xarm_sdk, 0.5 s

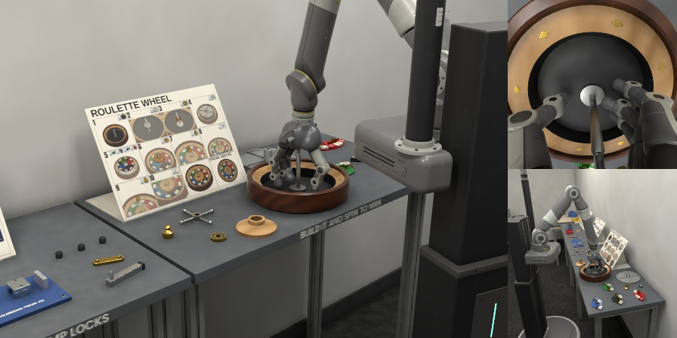R 447 143 42, 5 2 -100, 87 49 5, 55, tips 0 -52 174, 30 44 181, 0 26 169, -30 43 180. Base. Camera -1041 952 701, 85 -39 -35, -41 -91 0
arm.set_servo_cartesian([447.3, 143.0, 41.8, 177.0, 0.1, 119.1])
arm.set_gripper_position(307)
arm.move_thumb(0.0, -52.4, 173.9)
arm.move_index(30.3, 44.2, 180.8)
arm.move_middle(0.0, 25.9, 168.8)
arm.move_ring(-30.3, 42.8, 180.0)
base.move(0.0, 0.0, 0.0)

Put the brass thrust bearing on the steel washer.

arm.set_servo_cartesian([447.8, 143.4, 83.1, 177.0, 0.1, 119.1])
arm.set_gripper_position(376)
arm.move_thumb(0.0, -58.2, 176.2)
arm.move_index(30.3, 38.9, 178.0)
arm.move_middle(0.0, 32.5, 173.8)
arm.move_ring(-30.3, 38.8, 177.9)
base.move(0.1, 0.0, 0.0)
